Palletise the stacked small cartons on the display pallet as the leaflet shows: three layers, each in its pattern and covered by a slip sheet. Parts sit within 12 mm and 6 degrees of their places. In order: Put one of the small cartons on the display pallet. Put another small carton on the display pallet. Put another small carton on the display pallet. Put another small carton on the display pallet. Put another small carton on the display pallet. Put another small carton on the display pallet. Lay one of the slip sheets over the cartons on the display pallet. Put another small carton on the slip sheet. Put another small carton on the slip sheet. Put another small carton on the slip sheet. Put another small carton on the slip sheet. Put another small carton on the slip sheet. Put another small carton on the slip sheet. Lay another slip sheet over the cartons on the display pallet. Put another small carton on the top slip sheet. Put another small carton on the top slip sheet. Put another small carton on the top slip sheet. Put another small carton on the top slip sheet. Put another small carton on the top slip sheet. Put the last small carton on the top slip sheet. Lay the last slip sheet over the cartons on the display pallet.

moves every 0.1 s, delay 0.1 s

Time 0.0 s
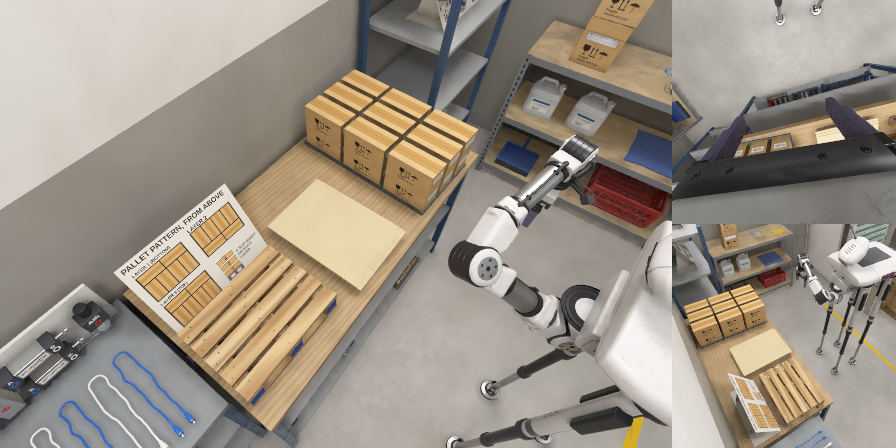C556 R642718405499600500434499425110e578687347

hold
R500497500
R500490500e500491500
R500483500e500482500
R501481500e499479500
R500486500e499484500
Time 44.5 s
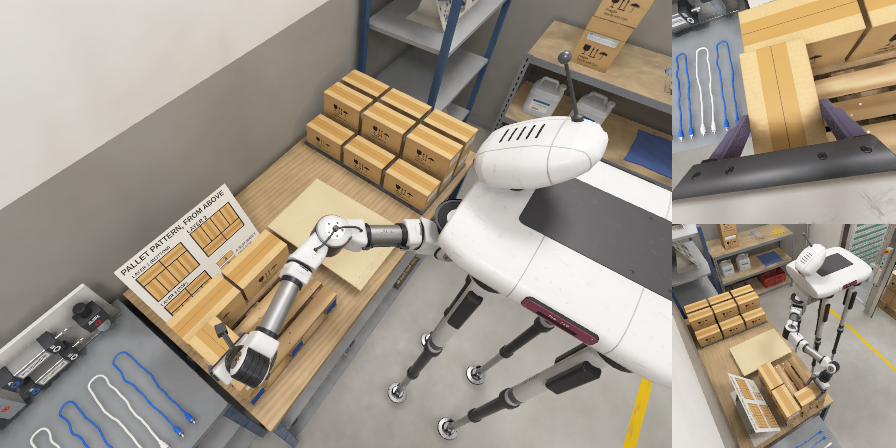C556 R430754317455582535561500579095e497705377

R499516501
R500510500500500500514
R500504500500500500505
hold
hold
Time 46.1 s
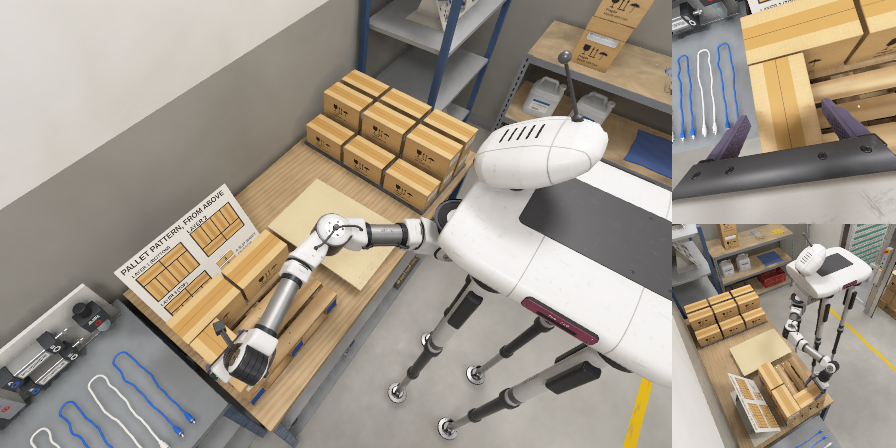C556 R430749318455582535561500579100e497704377

R517492533
R523496544499500499500
R526499551499501498500
R527499553499501498500
R527500552498500497500
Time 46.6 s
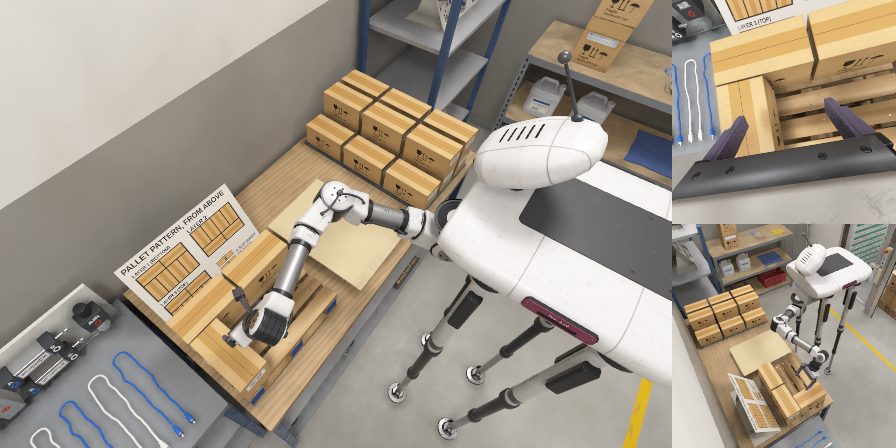C556 R442745341455583534561500579107e501696405

R528500552498500496500e517497557
R528501552498501496500e520500556
R528501552498501496500
R527500552497501496500
R528500552497501496500
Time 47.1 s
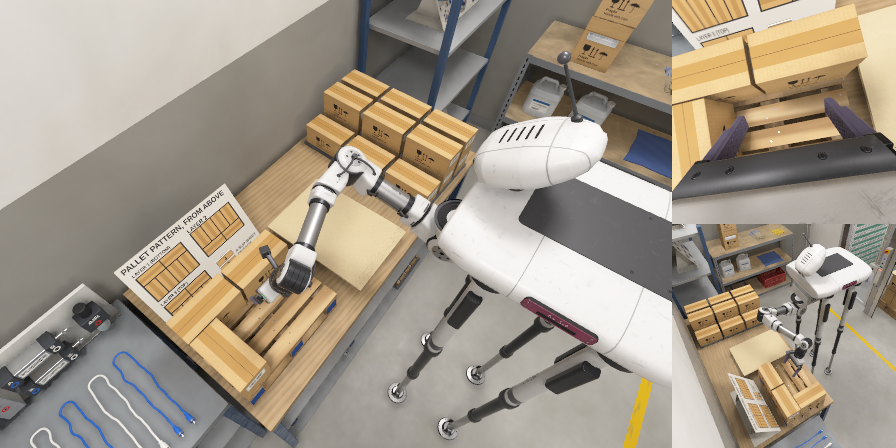C556 R455745365459586531561500579107e509695428

R528500553498501496500
R528500552498500496500
R528500552498500496500e541510546
R527501552497501496500
R527501552497501496500
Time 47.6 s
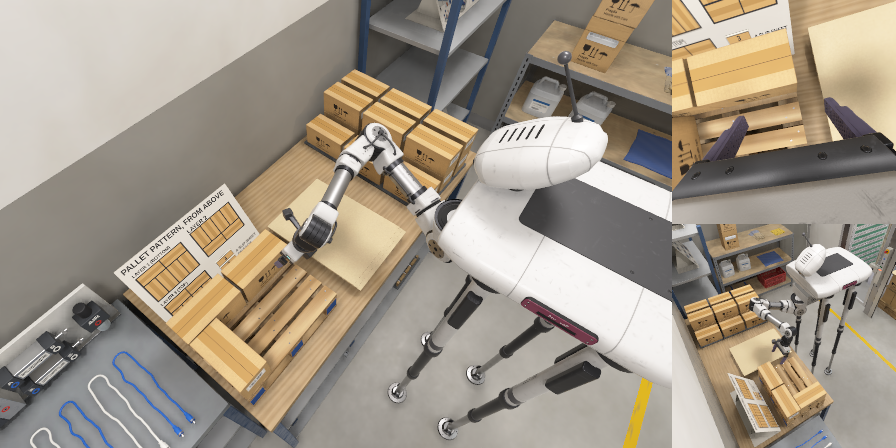C556 R471745394465590527562500579107e534698458

R528500552498501496500
R528499552498500497500
R528500552498500497500e554520529
R528500552498501496500
R528500552498501496500e559509517
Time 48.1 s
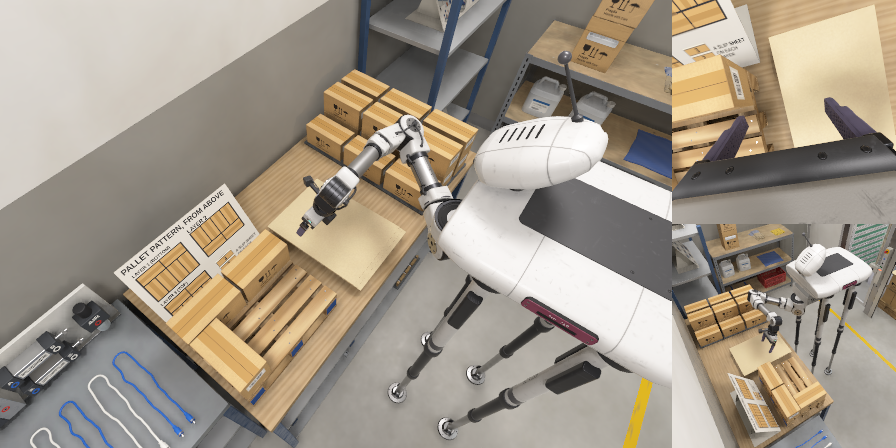C556 R484745419469592524562501578107e556704472

R527500552498500496500e563501511
R528500552498500497500e560506507
R528500552497501497500
R527500552497501497500
R527500552498501496500
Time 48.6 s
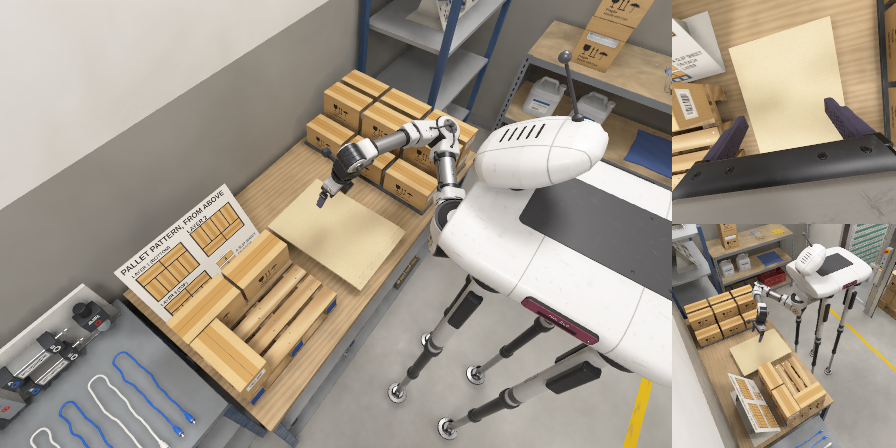C556 R499745446475595519563501578107e587710478

R528499551498500496500
R528500551498500496500e540505493
R528500552498501497500e538497490
R528500552498501497500
R528499552498500497500
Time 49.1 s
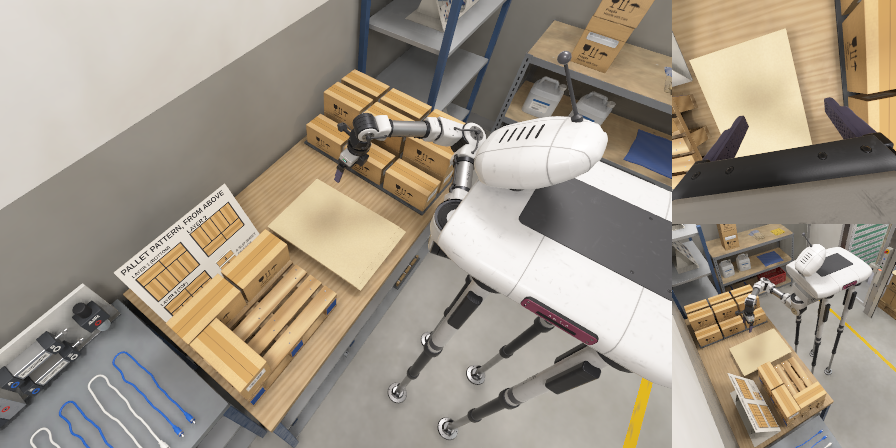C556 R513745472481597515563501577107e609714475

R528500552498500497500
R528500552498501496500
R528500551498501496500e514488492
R528499551498501497500e512485492
R529498551499501497500e506493496
